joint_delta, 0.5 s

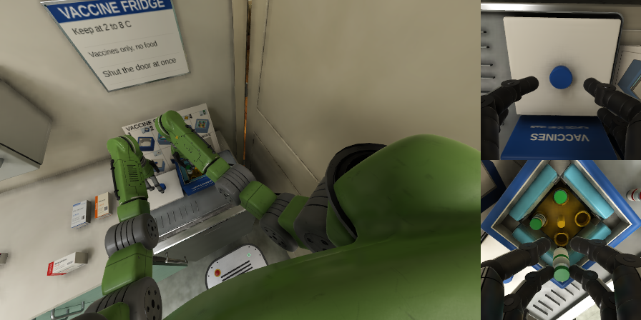R joints -23 20 47 40 129 135 -73, 573 5 1021, 1 0 -100, -71 -71 0, 20, tips 18 -18 146, 18 18 147, -18 16 150, -18 -15 149. L joints -2 13 46 43 134 128 -44, 591 182 968, 0 0 -100, 100 -1 0, 47, tips 18 31 147, 18 -32 147, -18 -69 147, -18 51 147. Torso joints 825. Base. Camera 99 -30 1660, 50 -25 -83, -44 -90 0

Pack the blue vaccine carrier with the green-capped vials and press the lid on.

R500498471513522468522501t500500500i500500500m500486496r500514495 L500500500500500500500499i500499500m500500500r500501500 B500500500
